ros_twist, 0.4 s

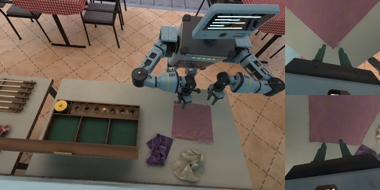R 430 -108 84, 27 1 -96, 90 35 25, 42. L 380 116 83, 25 2 -97, -90 -36 -24, 42. Base. Camera 918 -418 1022, -50 3 -86, -5 100 6

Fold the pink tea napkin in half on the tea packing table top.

right_twist: {linear: {x: 0.103, y: 0.023, z: 0.026}, angular: {x: -0.14, y: 0.09, z: 0.56}}
right_gripper: {position: 0.042}
left_twist: {linear: {x: 0.000, y: -0.048, z: 0.024}, angular: {x: -0.12, y: 0.10, z: 0.56}}
left_gripper: {position: 0.042}
cmd_vel: {linear: {x: 0.000, y: 0.000}, angular: {z: 0.000}}
